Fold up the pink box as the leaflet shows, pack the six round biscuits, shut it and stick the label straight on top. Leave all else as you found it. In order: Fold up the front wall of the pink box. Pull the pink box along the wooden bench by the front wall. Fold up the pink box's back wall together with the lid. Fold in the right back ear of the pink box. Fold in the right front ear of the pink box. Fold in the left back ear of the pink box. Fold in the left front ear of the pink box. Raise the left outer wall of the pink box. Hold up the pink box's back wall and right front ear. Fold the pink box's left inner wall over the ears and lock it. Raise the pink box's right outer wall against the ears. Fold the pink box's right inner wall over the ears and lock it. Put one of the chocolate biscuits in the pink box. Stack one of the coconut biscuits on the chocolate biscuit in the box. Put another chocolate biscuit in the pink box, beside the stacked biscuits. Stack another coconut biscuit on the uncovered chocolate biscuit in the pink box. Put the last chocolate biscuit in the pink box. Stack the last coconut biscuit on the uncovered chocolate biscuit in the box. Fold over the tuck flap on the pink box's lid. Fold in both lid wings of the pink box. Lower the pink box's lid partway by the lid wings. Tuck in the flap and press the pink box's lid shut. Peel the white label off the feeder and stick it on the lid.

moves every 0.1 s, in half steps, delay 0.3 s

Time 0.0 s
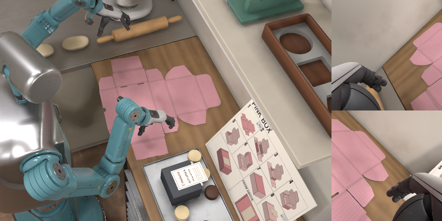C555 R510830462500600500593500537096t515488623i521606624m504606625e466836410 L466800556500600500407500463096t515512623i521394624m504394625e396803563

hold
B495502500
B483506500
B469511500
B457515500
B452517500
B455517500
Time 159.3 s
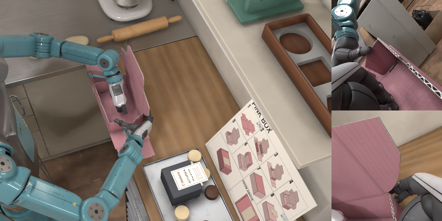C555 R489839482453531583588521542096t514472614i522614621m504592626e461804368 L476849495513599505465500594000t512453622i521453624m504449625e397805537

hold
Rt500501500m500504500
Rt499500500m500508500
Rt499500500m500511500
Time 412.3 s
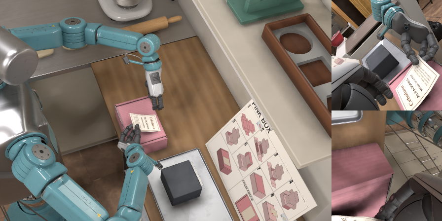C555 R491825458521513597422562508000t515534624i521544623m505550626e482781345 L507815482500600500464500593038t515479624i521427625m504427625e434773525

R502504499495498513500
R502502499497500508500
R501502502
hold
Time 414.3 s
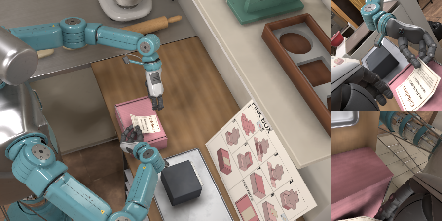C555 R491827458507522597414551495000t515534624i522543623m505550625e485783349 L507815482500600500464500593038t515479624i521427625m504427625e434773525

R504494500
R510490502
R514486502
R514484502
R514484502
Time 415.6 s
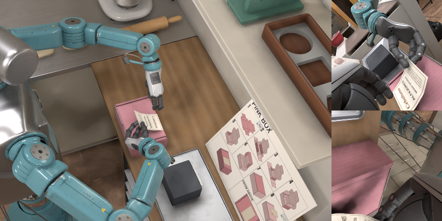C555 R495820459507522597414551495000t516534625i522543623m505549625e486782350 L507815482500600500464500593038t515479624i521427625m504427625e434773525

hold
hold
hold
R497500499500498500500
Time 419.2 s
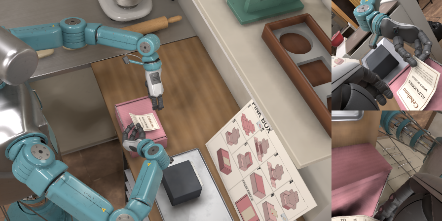C555 R491824459500521598415551489000t516534625i522543623m505549625e486783351 L507815482500600500464500593038t515479624i521427625m504427625e434773525

R497506499t503508498i498496498
hold
R500502500
hold
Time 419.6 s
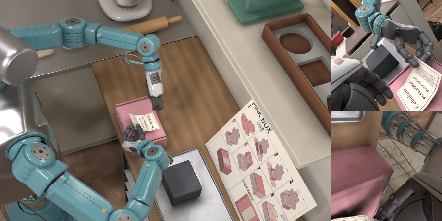C555 R491825459500521598415551489000t516534624i522544623m505549625e486784351 L507815482500600500464500593038t515479624i521427625m504427625e434773525

hold
hold
R500500500497500499500 L500506489
L500512480
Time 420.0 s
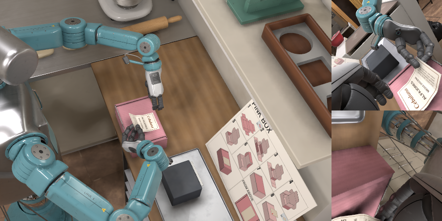C555 R491826459500521598415551489000t516534624i521544623m505549625e486784351 L507815482500600500464500593038t515479624i521427625m504427625e434773525

R501500502 L498518477
L499518478
R500500500497500499500 L497520479
R500500500 L497520479
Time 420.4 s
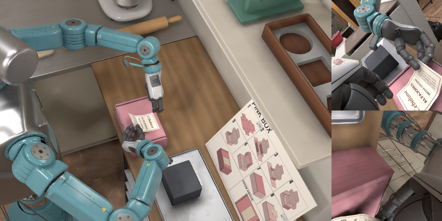C555 R491826459500523597415551488000t516534624i521544623m505549625e486784351 L507817479500600501464500593038t515479624i521427625m504427625e435774524

R500500500497500499500 L497522479
L499522483e501502497
L499524487500498500500
L498524490
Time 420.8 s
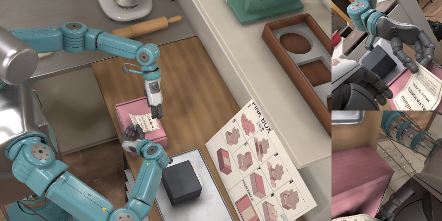C555 R491826459500524597415551488000t516534624i521544623m505549625e486783352 L507821475500600501464500593038t515479624i521427625m504427625e435777522

L496526491e499504498
L497526493
L499516498
hold
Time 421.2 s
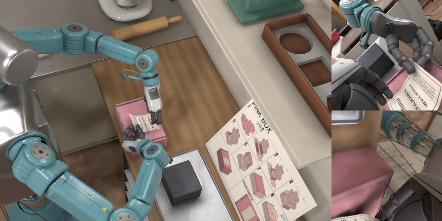C555 R491826459500524597415551488000t516534624i521544623m505549625e486783352 L506827472500600501463499593038t515479624i521427625m504427625e435778522

hold
hold
L500504500e501496502
L500508500
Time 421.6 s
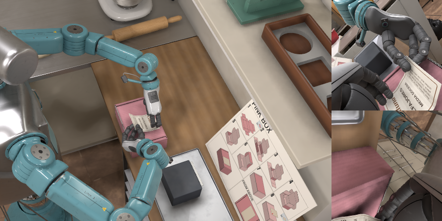C555 R491826459500524597415551488000t516534624i521544623m505549625e486783352 L506829472500600501463500593038t515479624i521427625m504427625e435778521

L500510500e500494500
L500508500
L500506500
L502506499
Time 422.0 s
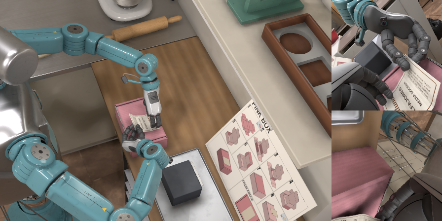C555 R491826459500524597415551488000t516534624i521544623m505549625e486783352 L506830472500600501463500593038t515479624i521427625m504427625e435777522

L502506499
L500506500
hold
hold
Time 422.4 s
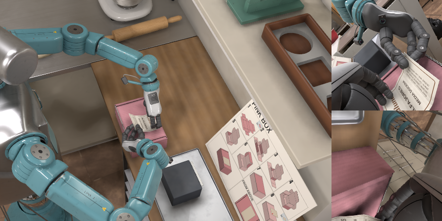C555 R491826459500524597415551488000t516534624i521544623m505549625e486783352 L507831472500600500463500593037t515479624i521427625m504427625e435777521

hold
Lm500499501
L498508501i499500501
L498510501
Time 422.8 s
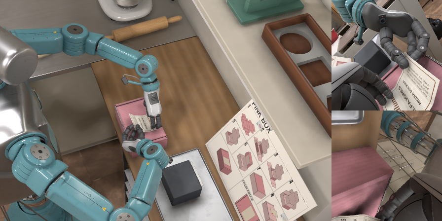C555 R491826459500524597415551488000t516534624i521544623m505549625e486783352 L507831472500600500463500593037t515479624i521427625m504427625e435778521

hold
L501510502
Lm500498500
Li500499500
Rt502507498i499494497 Lm500497501
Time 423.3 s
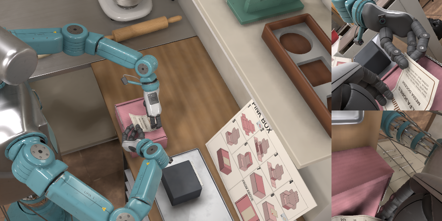C555 R491826459501524597415551488000t516534624i521544623m505549625e486783352 L507831472501600500463500593037t515479624i521428626m504428625e435778521

Lm500498501
Rt500493500i499500500m500499500
Rt500490501i499500500m500499500
Rt500490501m500501500 Lt499500501m500498501
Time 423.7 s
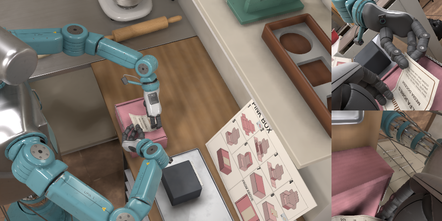C555 R491826459500524597415551488000t516534624i521544623m505549625e486783352 L507831472500600500463500593037t515479624i521428626m504427625e435778521

Rt499490501i501500500m500501500 Li500498500
Rt498490500
Rt498491500 Li500499500
Rt498491500 Li500501500
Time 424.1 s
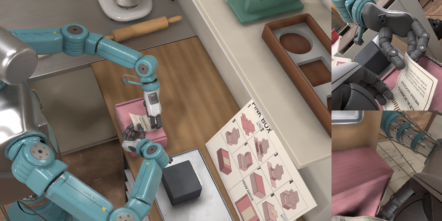C555 R491826459500524597415551488007t516525625i520544623m505549625e486783352 L507831472501600500463500593037t515479624i521427626m504427625e435778521

Rt498492499 Lt499501500
hold
Lt499501499
Rt500499500
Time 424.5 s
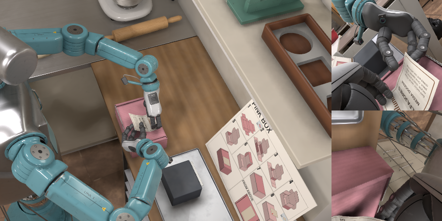C555 R491826459500524597415551488019t514513625i522544623m505549625e486783352 L507831472500600501463500593037t515479625i521427626m504427625e435778521

hold
hold
R500502500 Lt499500500
R497502499
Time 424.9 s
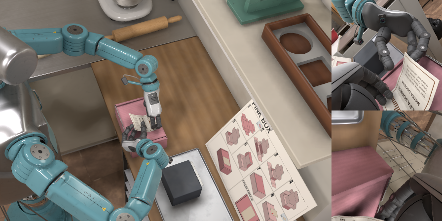C555 R491826459500524597415551488022t513510625i522544623m505549625e486783352 L507831472501600500463500593038t515480624i521427626m504427625e435778521

hold
R496500500 Lm500497501
R495500498
R494500496 Li501500499
